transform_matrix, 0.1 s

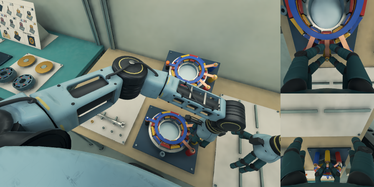R 351 -291 987, 0 26 -97, -100 1 0, 112, tips 19 -66 132, 19 66 131, -19 66 131, -19 -66 131. L 353 -134 971, 0 9 -100, 100 -3 0, 8, tips 19 12 131, 19 -13 131, -19 -13 131, -19 13 131. Base. Camera 119 24 1531, 51 21 -83, 38 -93 0
right matrix: -0.010 -1.000 0.001 0.351 -0.967 0.010 0.256 -0.291 -0.256 0.002 -0.967 0.987; gripper: 0.112; thumb: 0.019 -0.066 0.132; index: 0.019 0.066 0.131; middle: -0.019 0.066 0.131; ring: -0.019 -0.066 0.131
left matrix: 0.035 0.999 0.000 0.353 0.996 -0.034 0.088 -0.134 0.088 -0.003 -0.996 0.971; gripper: 0.008; thumb: 0.019 0.012 0.131; index: 0.019 -0.013 0.131; middle: -0.019 -0.013 0.131; ring: -0.019 0.013 0.131
base: 0.000 0.000 0.000

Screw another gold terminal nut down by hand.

right index: 0.019 0.066 0.132; middle: -0.019 0.066 0.132; ring: -0.019 -0.067 0.131
left matrix: 0.266 0.964 0.020 0.358 0.960 -0.267 0.087 -0.134 0.089 -0.004 -0.996 0.971; gripper: 0.009; middle: -0.019 -0.007 0.129; ring: -0.019 0.006 0.129
